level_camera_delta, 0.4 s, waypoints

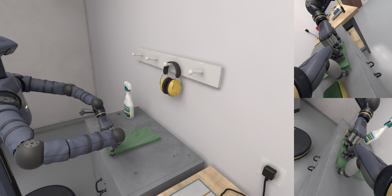R -191 627 732, -4 99 11, -37 -12 92, 40, tips 15 19 124, 21 74 125, 4 74 125, -12 74 122, -28 77 109. L -249 627 837, 7 99 -11, -55 13 83, 39, tips 15 -20 124, 21 -74 125, 4 -74 125, -13 -75 121, -28 -77 109. Camera 645, 0 39 92, 100 0 0

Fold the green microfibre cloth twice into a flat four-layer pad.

R499503503500499500488t500506500i500494500m500492500r500492500l500493500 L502503497500500500487t500494500i500507500m500508500r500508500l500508500
